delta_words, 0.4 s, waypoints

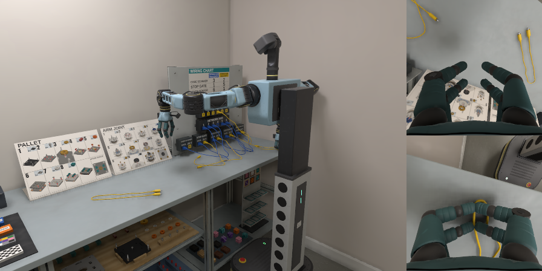R 565 630 1931, 4 100 -3, -53 0 -85, 0, tips 19 -4 110, 19 6 110, -19 8 109, -19 -8 109. L -217 375 1481, -1 100 0, -37 0 -93, 24, tips 18 20 131, 19 -20 131, -19 -20 131, -19 20 131. Base. Camera 626, -1 25 97, 100 2 0

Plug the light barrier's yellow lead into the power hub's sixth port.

R left 1 open 15t500488499i500511499m500509500r500491500 L right 0 open 1t500500500i500499500m500500499r500501500 B500500500
